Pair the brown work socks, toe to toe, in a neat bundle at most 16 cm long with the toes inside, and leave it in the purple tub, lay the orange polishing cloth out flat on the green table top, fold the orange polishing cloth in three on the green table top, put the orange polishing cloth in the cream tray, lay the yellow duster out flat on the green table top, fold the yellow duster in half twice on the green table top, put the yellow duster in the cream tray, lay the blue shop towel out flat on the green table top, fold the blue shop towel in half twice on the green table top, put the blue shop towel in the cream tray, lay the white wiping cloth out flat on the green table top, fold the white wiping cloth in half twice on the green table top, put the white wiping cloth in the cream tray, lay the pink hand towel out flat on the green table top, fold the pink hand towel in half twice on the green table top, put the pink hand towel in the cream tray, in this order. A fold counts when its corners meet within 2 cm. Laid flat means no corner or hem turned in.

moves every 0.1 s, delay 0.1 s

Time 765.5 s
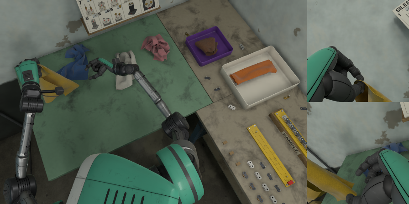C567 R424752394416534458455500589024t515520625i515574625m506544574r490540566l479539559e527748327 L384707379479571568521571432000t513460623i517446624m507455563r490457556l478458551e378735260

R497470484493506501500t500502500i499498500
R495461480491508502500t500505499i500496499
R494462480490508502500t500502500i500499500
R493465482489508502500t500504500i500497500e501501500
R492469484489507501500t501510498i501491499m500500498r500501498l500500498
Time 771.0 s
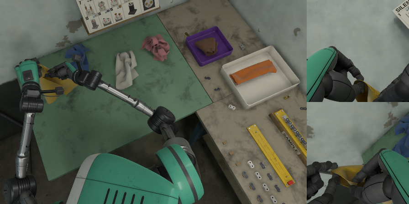C567 R393716373403512479486540590000t515537625i517552626m506544574r490540566l478539559e512741330 L384707379479571568521571432000t513460623i517447624m507455563r490457556l478458551e378735260

Rt500507500
Rt500505499i500499500
Rt501509496i501494498m500500499r500500499l501500499
Rt502513495i502488496m500500497r500500497l501500497
Rt502514495i502487495
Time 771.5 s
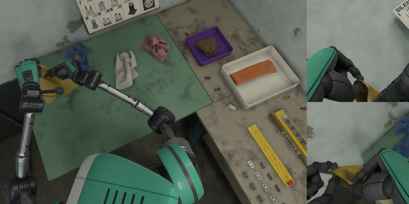C567 R393716373403512479486540590000t515540625i517551626m506544574r490540565l479539559e512741330 L384707379479571568521571432000t513460623i517447624m507455563r490457556l478458551e378735260

Rm500500497r500500497l500500497
Rm500500497r500500497
Rm500500497r500500497l500500498
Rm500500497r500500497l501501498
Rm500500497r500500497l501501498
Rm500500497l500501498
Rm500500497r499501498l500500498
Rm500500497l500501498
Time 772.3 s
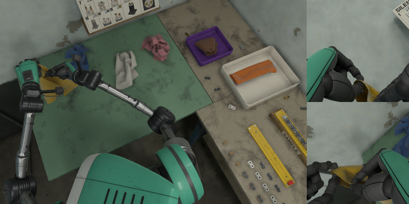C567 R393716373403512479486540590000t515541625i518551625m506544565r490541557l479540552e512741330 L384707379479571568521571432000t513460623i517447624m507455563r490457556l478458551e378735260

Rm500501498l500501499
Rr500501499
hold
Rr500501499
Rr500502499
hold
R501499501501499500500
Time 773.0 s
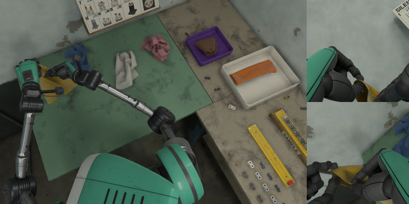C567 R393716373403512479486540590000t515541625i518551625m506545563r490543556l478541551e512741330 L384707379479571568521571432000t513460623i517447624m507455563r490457556l478458551e378735260

R503497504503498499500
R504494507505498499500
R505493508506498499500
R505494508506498499500
R505494508506497498500e507490507
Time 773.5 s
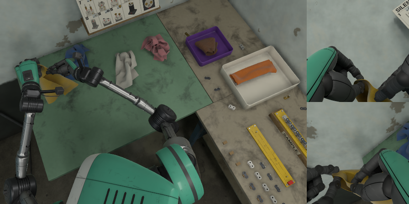C567 R395714376404515477483533593000t515541625i518551625m506545563r490543556l478541551e513739332 L384707379479571568521571432000t513460623i517446624m507455563r490457556l478458551e378735260

R504494507506497498500
R505493508507497498500
R504495507506498499500
R503496504
hold
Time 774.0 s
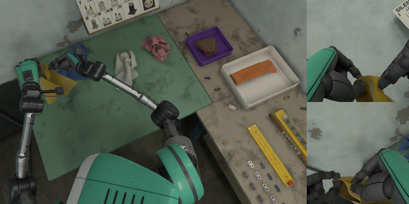C567 R396712379405520475480525595000t514541625i518551625m506545563r490543556l478542551e516735335 L384707379479571568521571432000t513460623i517447624m507455563r490457556l478458551e378735260

hold
hold
hold
hold
hold
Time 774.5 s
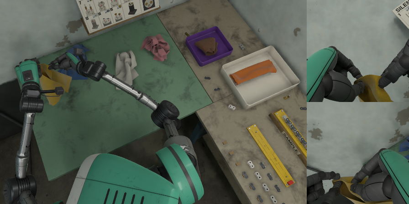C567 R397712379405520475480525595000t514541625i518551625m506545563r490543556l478541551e516735335 L384707379479571568521571432000t513460623i517447624m507455563r490457556l478458551e378735260

hold
hold
hold
hold
hold
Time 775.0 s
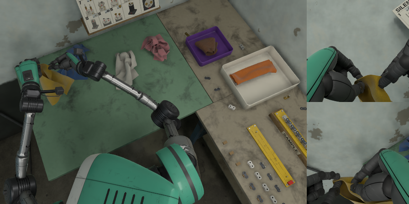C567 R396712379405520475480525595000t514541625i518551625m506545563r490543556l478541551e516735335 L384707379479571568521571432000t513460623i517446624m507455563r490457556l478458551e378735260

hold
hold
hold
hold
hold
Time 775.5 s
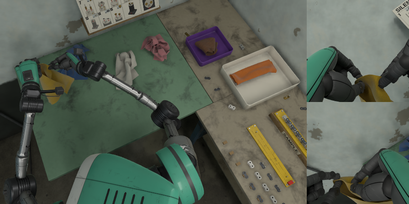C567 R396712379405520475480525595000t514541625i518551625m506545563r490543556l478542551e516735335 L384707379479571568521571432000t513460623i517446624m507455563r490457556l478458551e378735260

hold
hold
hold
hold
hold
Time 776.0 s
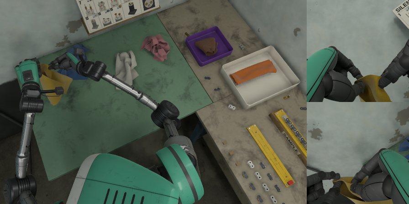C567 R396712379405520475480525595000t514541625i518551625m506545563r490543556l478541551e516735335 L384707379479571568521571432000t514460623i517446624m507455563r490457556l478458551e378735260

hold
hold
hold
hold
hold
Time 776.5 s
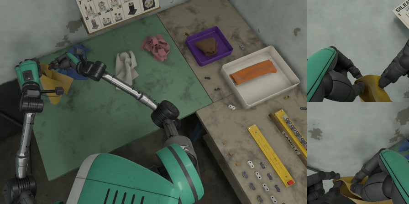C567 R396712379405520475480525595000t514541625i518551625m506545563r490543556l478541551e516735335 L384707379479571568521571432000t514460623i517446624m507455563r490457556l478458551e378735260

hold
hold
hold
hold
hold
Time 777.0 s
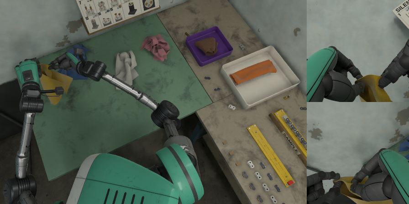C567 R396712379405520475480525595000t514541625i518551625m506545563r490543556l478541551e516735335 L384707379479571568521571432000t514461623i517446624m507455563r490457556l478458551e378735260

hold
hold
hold
hold
hold
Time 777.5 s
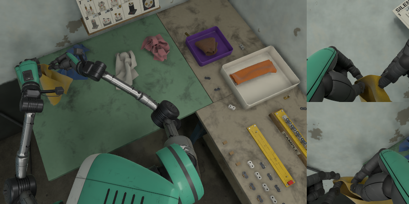C567 R396712379405520475480525595000t514541625i518551625m506545563r490543556l478541551e516735335 L384707379479571568521571432000t514461623i517446624m507455563r490457556l478458551e378735260

hold
hold
hold
hold
hold
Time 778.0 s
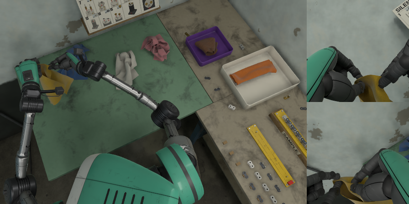C567 R396712379405520475480525595000t514541625i518551625m506545563r490543556l478541551e516735335 L384707379479571568521571432000t514461623i517446624m507455563r490457556l478458551e378735260

hold
hold
hold
hold
hold
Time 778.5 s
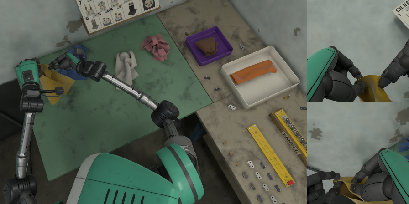C567 R396712379405520475480525595000t514541625i518551625m506545563r490543556l478541551e516735335 L384707379479571568521571432000t514461623i517446624m507455563r490457556l478458551e378735260

hold
hold
L500499499m500500501
L500499498t501497499i499502499m500502503r500502502l501501502
L500499496t501507501i498492501m500501508r500501504l501502506
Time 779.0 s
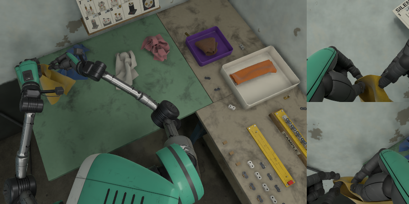C567 R396712379405520475480525595000t514541625i518551625m506545563r490543556l478542551e516735335 L384707378479571568521571432000t514461623i517446624m507455564r490458557l478459551e378735260

L500499494t501506501i499493501m500501506r500502505
R501499500503499498500 L500499492t501511501i499489501m500500504r500501504
R502498501505499497500 L500498491500501500500t500504500i500497500m500500502r500500502l500500502
R504496502507499497500 L500498488t500507500i499493500m500500502r500500502l500500502
R506496503507499497500 L500497486499501500500t499502500i499498500m500500502r500500502
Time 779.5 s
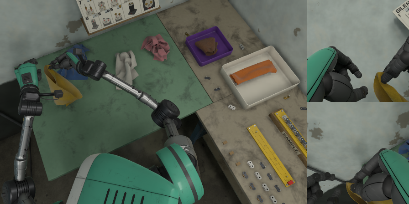C567 R397711380406524475480520596000t514541625i518551625m506545563r490543556l478541551e516734336 L384706374480571568520571432010t515471624i516436625m507456571r490459563l479460558e377736257

R508495504507498497500 L501497483499502500500t500507500i500493500m500500502r500500502l500500502
R510494505506498496500 L501496481t500503500i500498500m499500502r500500502
R512493507506499497500 L501497479t500505500i500495500
R512493507506499497500 L501497479500501500500m500500501
R508496504504499498500 L501498486
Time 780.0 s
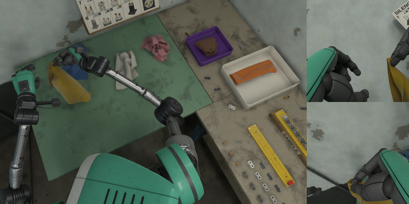C567 R402709383408532476478510597000t514542625i518551625m506545563r490543556l478541551e520731338 L385705365481571568518571432020t515477624i515429625m506456574r490459565l479460560e373737250

hold
R500500500
hold
L500499500
hold
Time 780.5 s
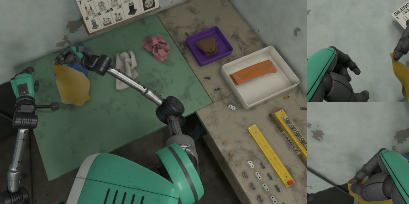C567 R403709383409533476478509597000t514542625i518551625m506545563r490543556l478542551e521731338 L385705364481571568518570431021t515478624i515428625m506456574r490459565l479460560e373737249

hold
L500499500
L500499500
hold
hold
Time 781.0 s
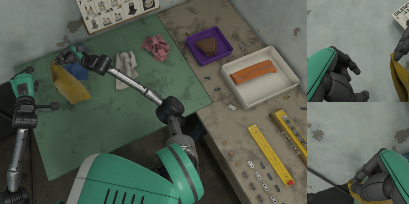C567 R403709383409533476478509597000t514542625i518551625m506545563r490543556l478541551e521731338 L385705363481571568518570431021t515478624i515428625m506456574r490459565l479460560e373737249

hold
R507496502505499498500 L495507496499500493500e497501492
R513492504510498497500 L489516493498501485500
R517490506512498496500 L486520492497501481500
R516491505511498496500 L488520493497501482500
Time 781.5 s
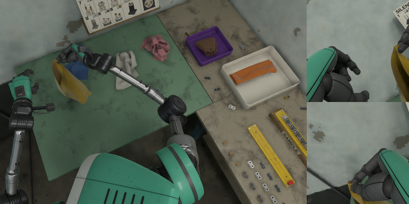C567 R407707385410539478476500597000t514542624i518551625m506545563r490543556l478542551e524729339 L382710361494574566529565430021t515478624i515428625m506456574r490459565l479460560e372738244

R515492506511498496500 L489520495497501482500
R514493505512497496500 L491521496497501482500
R514493505512497496500 L492521497496501482500
R513493504512498496500 L493521498496501482500
R511494503511498496500 L494520499497501482500
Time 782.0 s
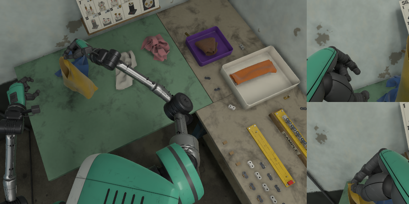C567 R415704388414549484472482594000t513542624i518550625m506545563r490543556l478541551e530727340 L379721359519576562545549426021t515478624i515428625m506456574r490459565l479460560e373742239

R510496503511498496500 L496521499497501482500
R509496502508499496500 L498521500497503482500
R509497502505500496500 L499521501498505483500
R508497502502501497500 L499521503499505484500
R507498502502501497500 L500522504499505484500
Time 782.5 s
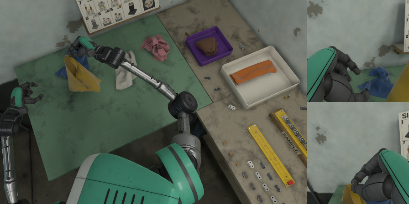C567 R419702389418556489469472591000t513542624i518550625m506545563r490543556l478542551e534725341 L378731359545569557553531421021t515478624i515428625m506456574r490459565l479460560e375745237

R507497502502501497500 L502522505498506484500
R507497502502501496500 L502522506498506484500
R507497502502501496500e506493502 L504521507499506484500
R506498501503501497500 L505522508499506483500
R505499501502501497500 L507523509499506483500
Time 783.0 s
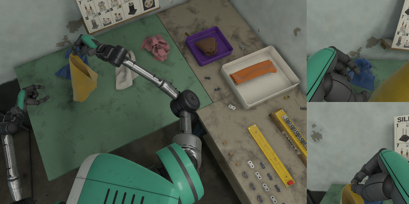C567 R423701390421561493469470590000t513542624i518550625m506545563r490543556l478541551e536722342 L381742363568553550551514415021t515478624i515428625m506456574r490459565l479460560e379749240

R504499501502501497500 L508523511498506484500
R503498501502501496500 L510523512498506484500
R503499500502501496500 L510520512499505485500
L507514507499503490500
R501500499501500499500
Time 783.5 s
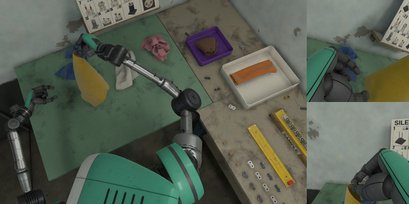C567 R424701391425566496469469590000t513542624i518550625m506545563r490543556l478541551e537720342 L386752368584535542545500411021t515478624i515428625m506456574r490459565l479460560e385751248

hold
hold
hold
hold
hold
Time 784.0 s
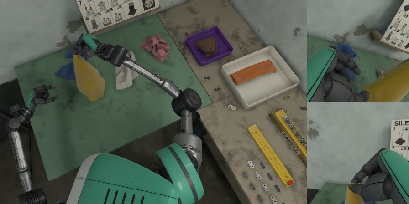C567 R424701391425566497469469590000t513542624i518550625m506545563r490543556l478542551e537720342 L386752368584535542545499411021t515478624i515428625m506456574r490459565l479460560e385751248

L500500501
hold
hold
hold
L500500500
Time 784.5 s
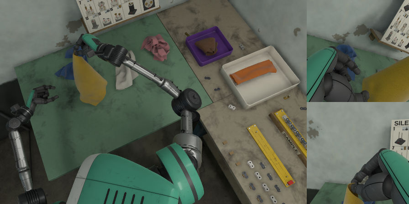C567 R424701391425566497469469590000t513542624i518550625m506545563r490543556l478542551e537720342 L386752368584535542545499411021t515478624i515428625m506456574r490459565l479460560e385751248

hold
hold
hold
hold
hold
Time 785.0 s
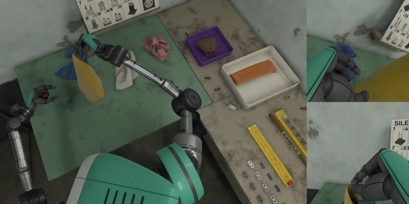C567 R424701391425566497469469590000t513542624i518550625m506545563r490543556l478541551e537720342 L386752368584535542545499411021t515478624i515428625m506456574r490459565l479460560e385751248

hold
hold
hold
hold
hold
